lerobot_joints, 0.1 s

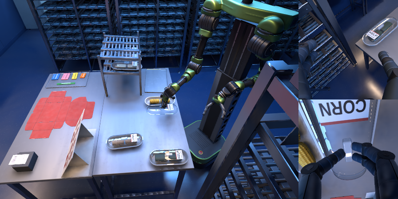R joints -15 6 80 -34 -104 -45, 494 -184 102, 20 -5 -98, 48 88 5, 10, tips 0 -13 143, 12 13 145, -12 13 146. L joints -6 -43 140 11 -45 81, 381 248 324, 73 46 -51, 32 -88 -34, 116, tips 0 68 146, 12 -66 147, -12 -66 147. Torso joints 833. Base. Camera 1218 717 1289, -39 -61 -69, -84 54 0
{"right_j1.pos": -15.1, "right_j2.pos": 6.2, "right_j3.pos": 79.8, "right_j4.pos": -33.9, "right_j5.pos": -104.2, "right_j6.pos": -45.1, "right_grip.pos": 8, "right_thumb_x.pos": 0.0, "right_thumb_y.pos": -13.4, "right_thumb_z.pos": 143.5, "right_index_x.pos": 11.5, "right_index_y.pos": 13.2, "right_index_z.pos": 145.4, "right_middle_x.pos": -11.5, "right_middle_y.pos": 13.4, "right_middle_z.pos": 145.6, "left_j1.pos": -6.4, "left_j2.pos": -43.3, "left_j3.pos": 140.4, "left_j4.pos": 10.6, "left_j5.pos": -45.3, "left_j6.pos": 81.2, "left_grip.pos": 92, "left_thumb_x.pos": 0.0, "left_thumb_y.pos": 67.6, "left_thumb_z.pos": 145.9, "left_index_x.pos": 11.5, "left_index_y.pos": -65.7, "left_index_z.pos": 146.6, "left_middle_x.pos": -11.5, "left_middle_y.pos": -66.3, "left_middle_z.pos": 147.0, "t1.pos": 833.2, "forward.pos": 0.0, "left.pos": 0.0, "turn_left.pos": 0.0}

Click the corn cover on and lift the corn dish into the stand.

{"right_j1.pos": -8.8, "right_j2.pos": 0.1, "right_j3.pos": 91.6, "right_j4.pos": -36.4, "right_j5.pos": -105.6, "right_j6.pos": -53.9, "right_grip.pos": 0, "right_thumb_x.pos": 0.0, "right_thumb_y.pos": 13.6, "right_thumb_z.pos": 128.5, "right_index_x.pos": 11.5, "right_index_y.pos": -9.8, "right_index_z.pos": 134.4, "right_middle_x.pos": -11.5, "right_middle_y.pos": -9.7, "right_middle_z.pos": 134.6, "left_j1.pos": -6.5, "left_j2.pos": -43.3, "left_j3.pos": 140.4, "left_j4.pos": 10.5, "left_j5.pos": -45.3, "left_j6.pos": 81.4, "left_grip.pos": 92, "left_thumb_x.pos": 0.0, "left_thumb_y.pos": 67.0, "left_thumb_z.pos": 145.9, "left_index_x.pos": 11.5, "left_index_y.pos": -65.7, "left_index_z.pos": 146.4, "left_middle_x.pos": -11.5, "left_middle_y.pos": -66.3, "left_middle_z.pos": 147.1, "t1.pos": 833.2, "forward.pos": -0.1, "left.pos": 0.0, "turn_left.pos": 0.0}
